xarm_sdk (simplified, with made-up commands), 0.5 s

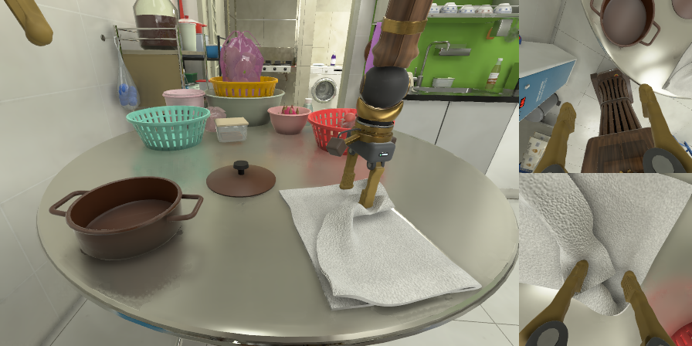R 362 -500 768, 6 -3 -100, 88 -47 7, 55. L 430 -13 1037, 0 0 -100, 0 -100 0, 100. Camera 157 -60 1019, 68 -59 -43, -65 -76 1
right.set_servo_cartesian([361.7, -500.4, 768.1, 176.2, -0.2, 61.9])
right.set_gripper_position(467)
left.set_servo_cartesian([429.5, -12.7, 1036.7, -179.8, 0.0, 0.0])
left.set_gripper_position(850)

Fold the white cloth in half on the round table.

right.set_servo_cartesian([356.5, -497.7, 760.2, 184.6, 0.0, 62.0])
right.set_gripper_position(366)
left.set_servo_cartesian([430.0, -13.0, 1036.4, -179.8, 0.0, 0.0])
